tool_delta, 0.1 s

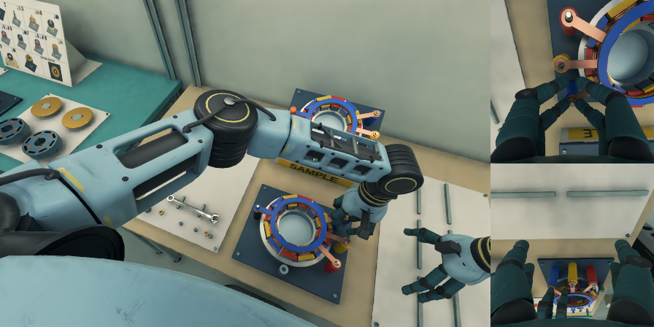R 379 545 97, -24 97 10, -38 0 -92, 112, tips 19 -66 132, 19 66 131, -19 66 131, -19 -66 131. L 252 556 193, -4 100 -8, -91 0 42, 8, tips 18 12 131, 19 -12 131, -19 -11 130, -19 12 131. Base. Camera 1532, 0 83 55, 100 0 0

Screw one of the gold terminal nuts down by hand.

R500500500t500500500i500500500m500500500r500499500 L499504501498500527501t500500500i500500500m500506499r500495498 B500500500
